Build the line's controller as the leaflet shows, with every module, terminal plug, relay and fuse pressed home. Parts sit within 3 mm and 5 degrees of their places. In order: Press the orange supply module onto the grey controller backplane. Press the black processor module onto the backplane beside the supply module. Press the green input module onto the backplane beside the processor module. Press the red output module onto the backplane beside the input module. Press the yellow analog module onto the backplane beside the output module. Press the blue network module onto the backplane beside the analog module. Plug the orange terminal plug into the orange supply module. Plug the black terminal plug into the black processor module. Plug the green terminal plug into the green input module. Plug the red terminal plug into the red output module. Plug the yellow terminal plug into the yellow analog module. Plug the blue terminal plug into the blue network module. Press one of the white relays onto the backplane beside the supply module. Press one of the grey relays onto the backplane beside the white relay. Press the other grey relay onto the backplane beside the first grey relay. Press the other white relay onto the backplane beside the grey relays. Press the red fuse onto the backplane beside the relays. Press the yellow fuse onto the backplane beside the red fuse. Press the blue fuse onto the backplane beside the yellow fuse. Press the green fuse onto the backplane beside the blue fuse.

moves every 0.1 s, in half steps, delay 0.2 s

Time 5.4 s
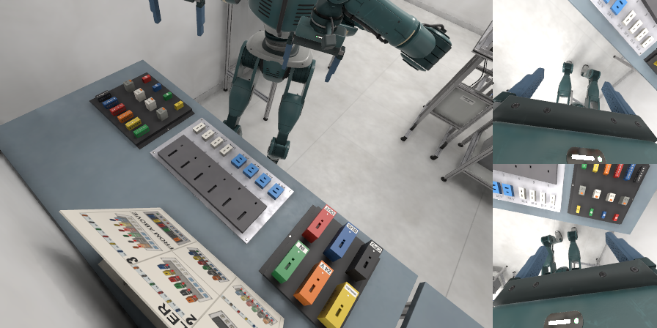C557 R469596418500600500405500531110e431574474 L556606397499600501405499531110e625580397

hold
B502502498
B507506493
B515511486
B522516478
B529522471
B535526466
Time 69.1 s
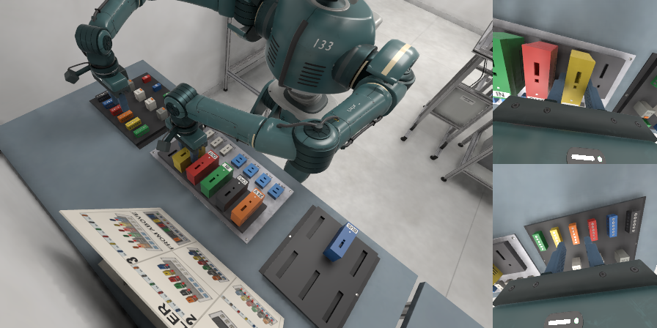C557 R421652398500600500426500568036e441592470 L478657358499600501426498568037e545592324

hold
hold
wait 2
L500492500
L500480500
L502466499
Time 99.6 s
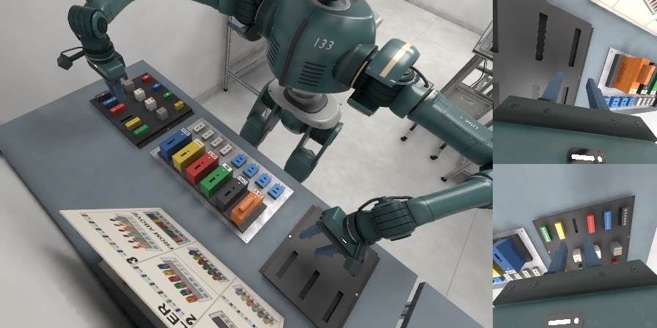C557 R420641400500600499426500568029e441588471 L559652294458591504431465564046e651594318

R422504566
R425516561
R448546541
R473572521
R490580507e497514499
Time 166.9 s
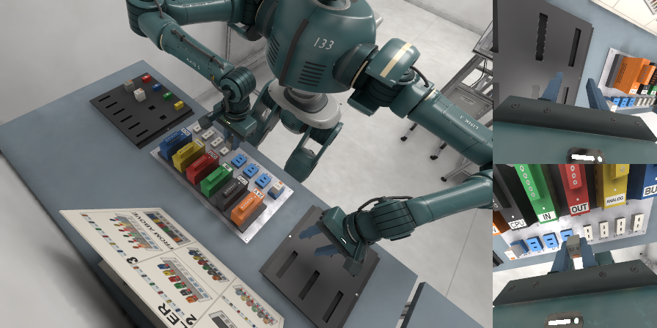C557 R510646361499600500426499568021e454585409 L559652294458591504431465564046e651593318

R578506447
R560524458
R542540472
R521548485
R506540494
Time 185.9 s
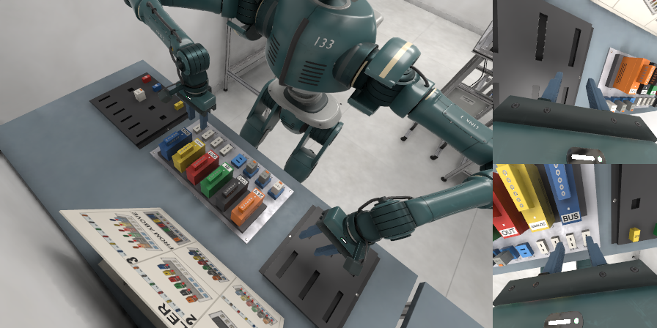C557 R479648385500600500426500567041e439587448 L559652294458591504431465564046e651593318

R416502561
R416500559
R414500560
R414500560
R412500561
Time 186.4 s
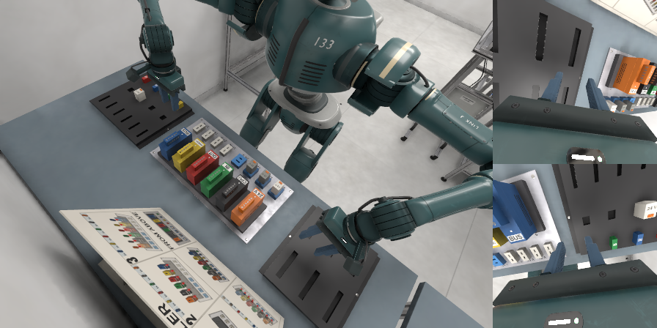C557 R457648401500600499427501568038e442588475 L559652294458591504431465564046e651593318

R414502560
R419510556
R430522551
R454540533
R478554515
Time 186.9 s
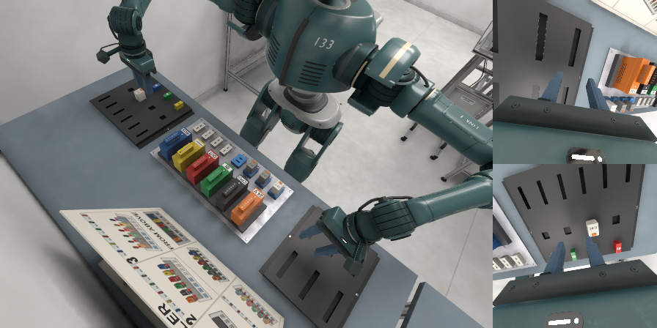C557 R434649417500600499427501568038e448591491 L559652294458591504431465564046e651593318

R491554505
R499544503
R500528500
R502516499
R499506498
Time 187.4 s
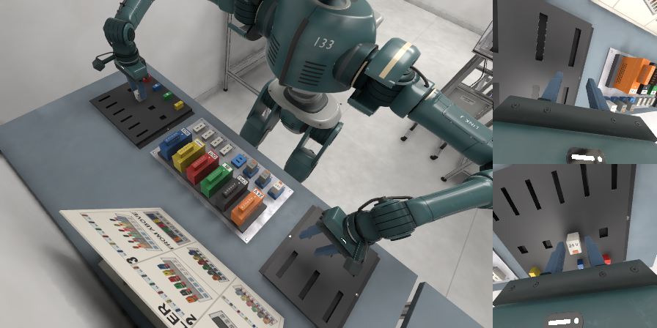C557 R428661422500600500427500568038e449593493 L559652294458591504431465564046e651593318

R500502500
hold
R500500500500500500462
hold
hold
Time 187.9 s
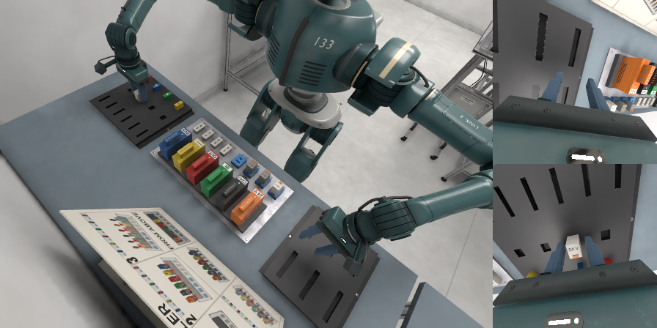C557 R428663422500600500427500568038e449594493 L559652294458591504431465564046e651593318

hold
hold
hold
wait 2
R500494500
R500488500
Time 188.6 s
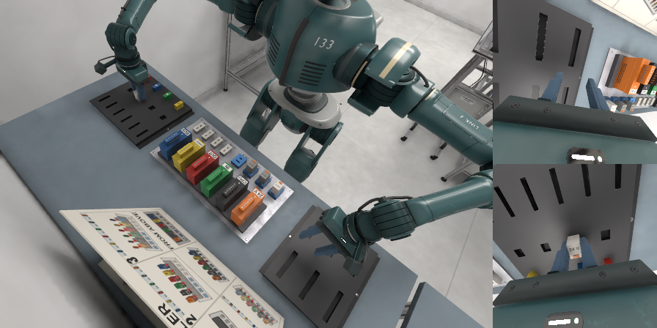C557 R428663422500600500427500568021e449594493 L559652294458591504431465564046e651593318

R500476500
R502464499
R502450499
R507442496e500484500 Le500502500
R528444481
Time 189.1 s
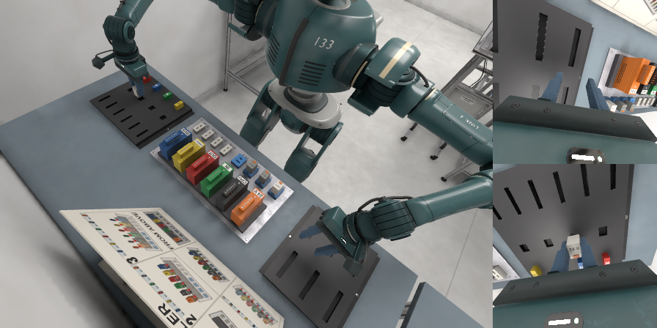C557 R428657422500600500427500568021e449593493 L559652294458591504431465564046e651593318

R550452466
R567474454
R576492447
R583500445
R583500445
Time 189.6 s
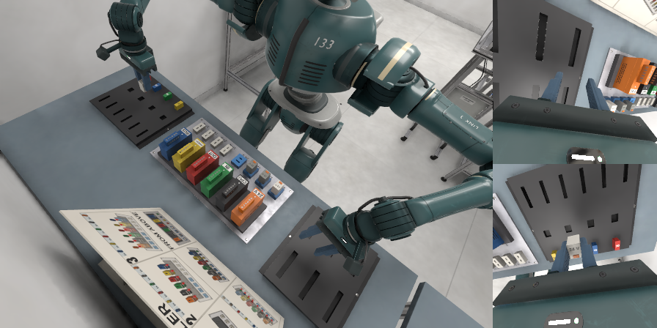C557 R439646414499600500427500568021e448590490 L559652294458591504431465564046e651594318

R581498444
R581498444e479486425
R582500446
R580500446
R581500444
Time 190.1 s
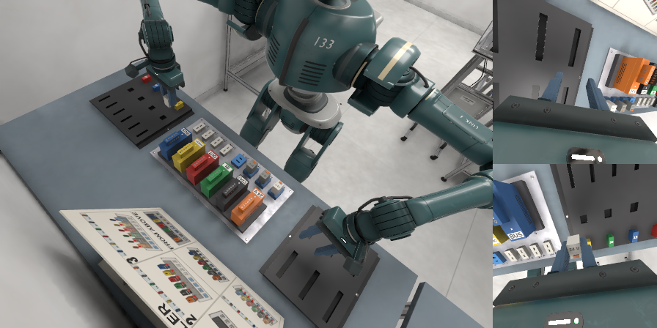C557 R461646399499600500427499568021e441588473 L558652294458591504431465564046e651593318

R581500444e497488403
R581502444
R582500446
R583500445
R581500444
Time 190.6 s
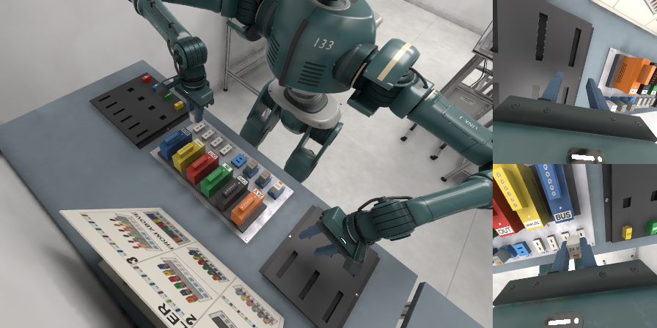C557 R482646384499600500427500568021e440585448 L559652294458591504431465564046e651594318

R580500442
R581502444e541494402
R580506446
R574510450
R557524461
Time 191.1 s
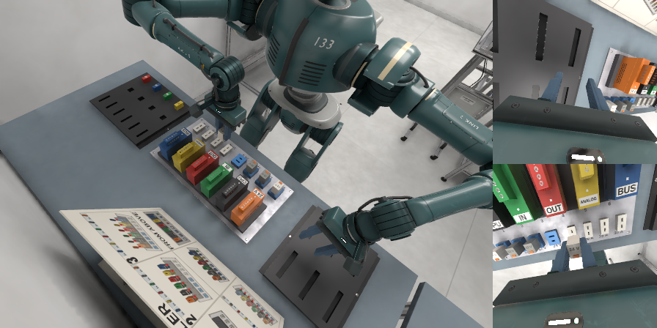C557 R504646369499600500427499568021e447584421 L559652294458591504431465564046e651593318

R538538474
R519544486
R507538496
R500528500
R498518501
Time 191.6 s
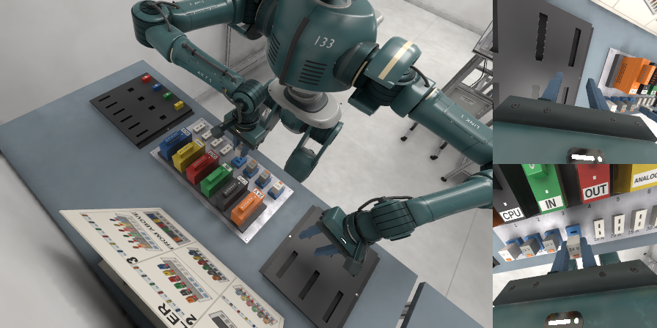C557 R515655362500600500427500568021e456588406 L559652294458591504431465564046e651593318

hold
hold
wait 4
R499498498
hold
hold
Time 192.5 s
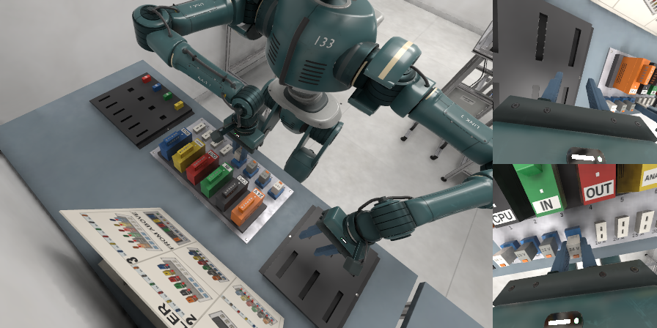C557 R515658362500600500427500568021e456591406 L559652294458591504431465564046e651593318

hold
R501504502
R503506501
R502508499
R500506500
R500506500
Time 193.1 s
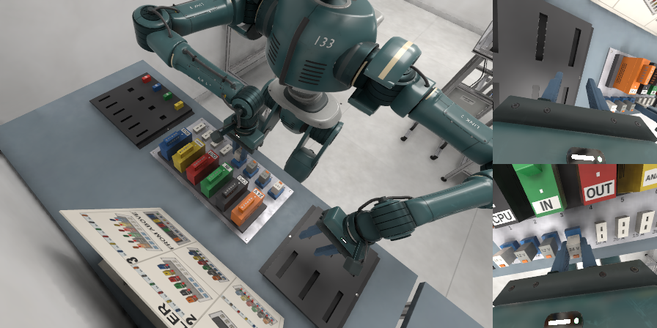C557 R515658362500600500427500568021e456591406 L559652294458591504431465564046e651593318

R500506500
R501506502
R501506502
R501508502
R500510500
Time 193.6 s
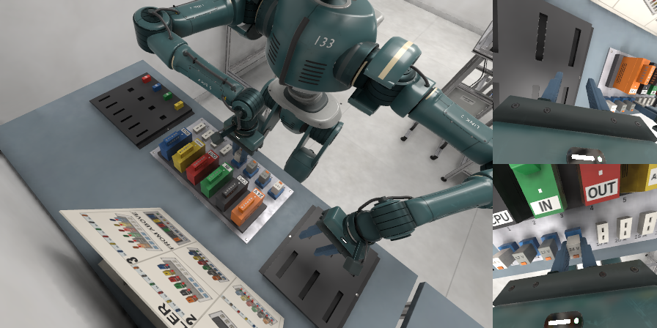C557 R515660362500600499427500568021e456592406 L559652294458591504431465564046e651593318

R500512500
R500512500e501498497
R501512502
R501514502
R501516502
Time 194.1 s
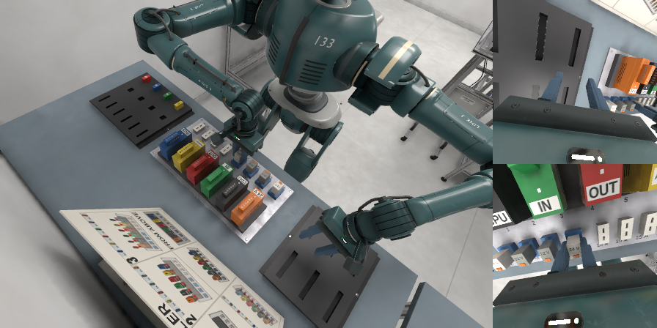C557 R515661362500600499427500568021e456592406 L559652294458591504431465564046e651593318

R499516503
R499514503
R499516503
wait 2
R499510503
R498506501
R498500501
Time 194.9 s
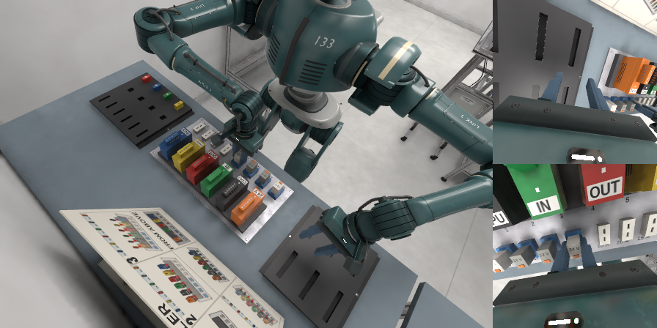C557 R515662362500600499427500568021e456592406 L559652294458591504431465564046e651593318

R498496501
R498494501
hold
hold
R498494501501500502515
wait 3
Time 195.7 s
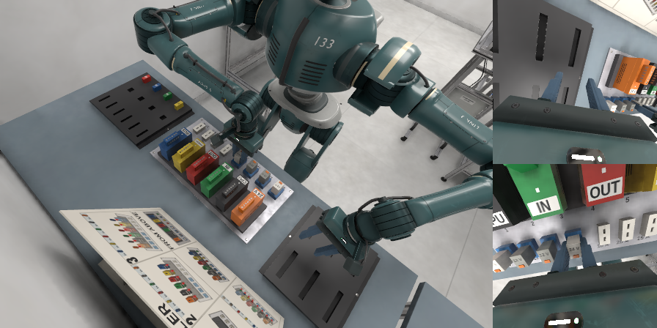C557 R515661362499600500427500568025e456592406 L559652294458591504431465564046e651593318

hold
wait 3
R500492500
R501480502
R497466503
R490458509
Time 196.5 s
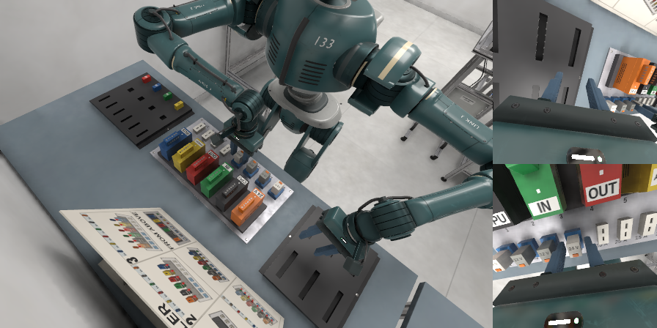C557 R515660362499600500427500568036e456591406 L559652294458591504431465564046e651593318

R474462525
R457472543
R439486559
R427496569500500500503
R424502572e453496607
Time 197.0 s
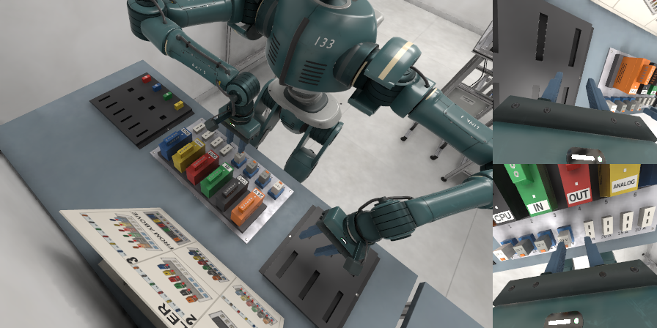C557 R510651367499600500427500568036e451586412 L559652294458591504431465564046e651593318

R424502572502500499497
R426500571
R424500572500500500494
R424502572
R426502573e500502623
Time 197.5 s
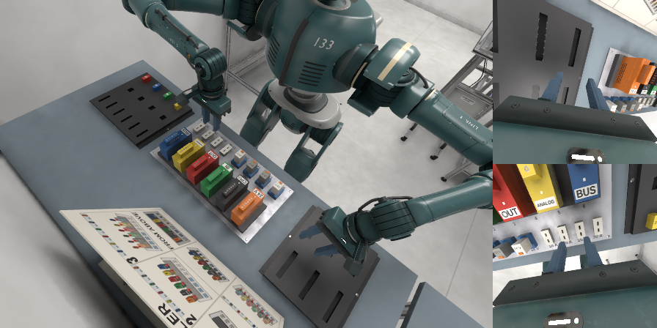C557 R490651385500600500427500568033e440586441 L559652294458591504431465564046e651594318

R426500573503500501500
R425500569503500501497
R422502572503500501507
R422500572
R424498574500500500500
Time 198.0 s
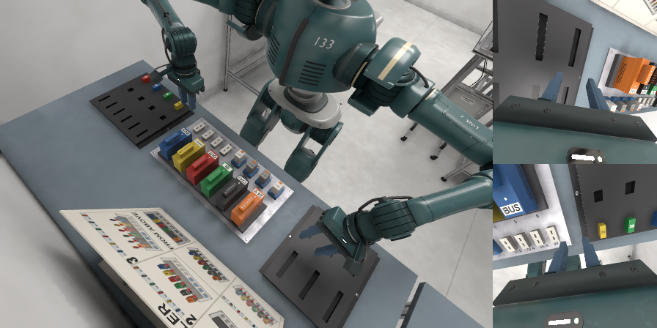C557 R470651405500600500426500568028e441588474 L559652294458591504431465564046e651593318

R424500574
R424502574
R423500570
R421498570
R424500572
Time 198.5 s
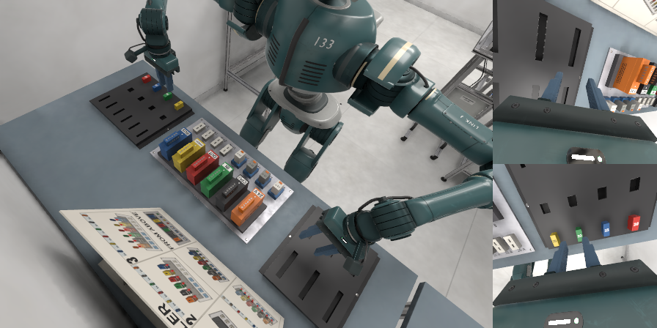C557 R450651424500600499426501568028e453592499 L559652294458591504431465564046e651593318

R431508567
R437518559e524508524
R457536538
R477552520
R492550507
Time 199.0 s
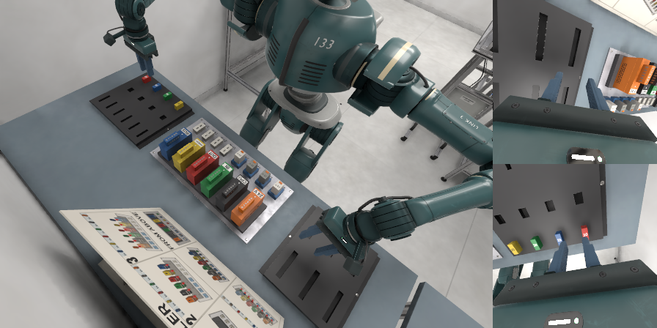C557 R431653442500600500426501568028e463594510 L559652294458591504431465564046e651594318

R499542503
R502530499
R500516500
R500508500
hold
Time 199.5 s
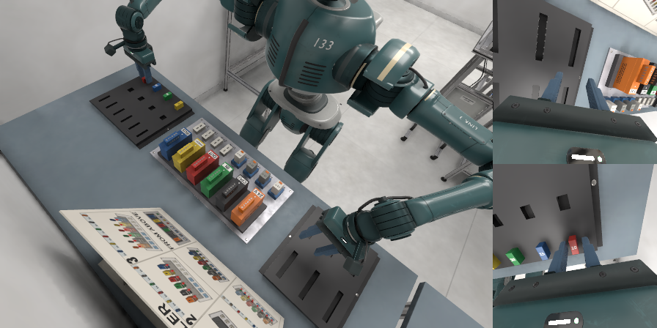C557 R428664445500600500426500568028e462594510 L559652294458591504431465564046e651594318

hold
R501498497500500500472
hold
R500500500
hold
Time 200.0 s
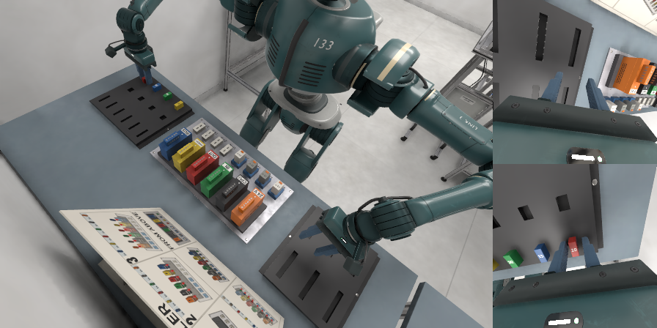C557 R428665445500600500426500568024e462594510 L559652294458591504431465564046e651594318

hold
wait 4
R500494500
R500488500
R500474500
R500464500
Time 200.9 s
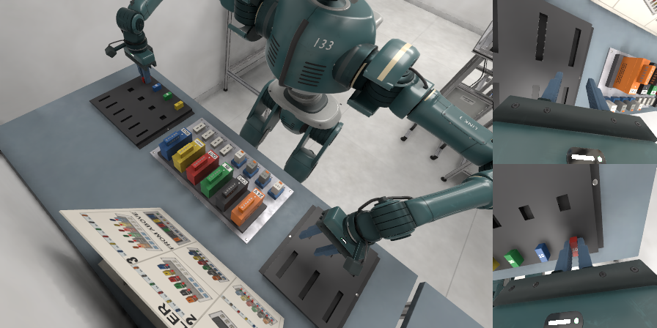C557 R428665445500600500426500568012e462594510 L559652294458591504431465564046e651594318

R506452494
R514446485
R536460466
R557480447
R571494432
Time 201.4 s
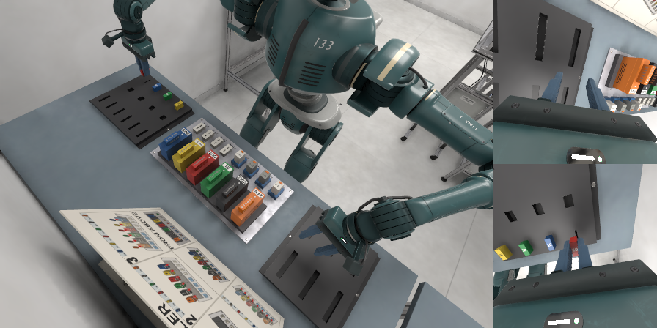C557 R430654443500600500426500568012e463594511 L559652294458591504431465564046e651594318

R574498429
R574500429e459490448
R574500429
R574502429e455484428 Le500498500
R574502429
